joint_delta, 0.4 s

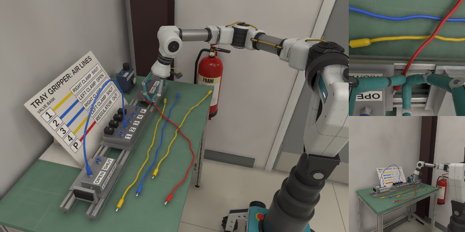R joints 87 44 -78 81 -102 78 151, 695 -178 58, 29 12 -95, 38 90 23, 0, tips 0 -8 196, 5 2 195, -5 2 196. Torso joints 304. Camera 331 738 740, 21 -76 -62, -96 -27 1

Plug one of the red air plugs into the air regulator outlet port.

R484498503498500478500523t500490504i510507504m490506504
